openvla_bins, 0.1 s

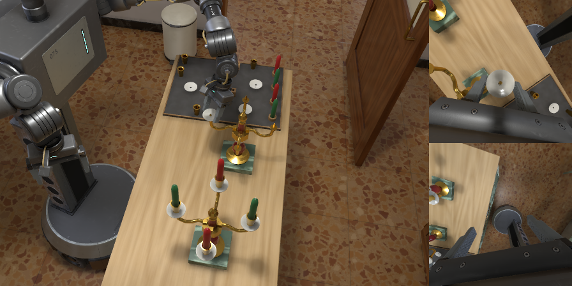R -399 79 1134, -4 61 79, -94 25 -23, 110. L -12 -104 1512, -25 71 66, -56 -66 51, 57. Base. Camera 2200, 4 -61 -79

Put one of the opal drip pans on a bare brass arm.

128 128 128 128 128 128 255 128 128 128 128 128 128 101 128 128 128
